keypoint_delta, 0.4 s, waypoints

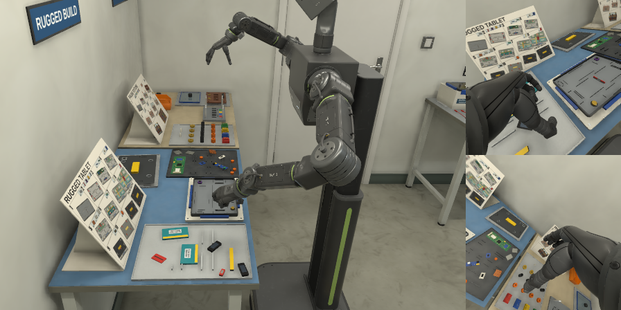R -48 412 1712, 0 100 0, -100 0 -5, 81, tips 13 -10 103, 18 89 104, 3 89 105, -11 90 102, -24 88 86. L 6 742 1087, 6 91 42, 99 -1 -13, 39, tips 12 -4 97, 13 -75 98, 5 -36 63, -8 -34 55, -18 -33 50. Base. Camera 875, 1 46 89, 100 -3 0

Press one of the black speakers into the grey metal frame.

R500500500 L517546450434496531451496472t500500500m500500500r500500500l500500500 B500500500
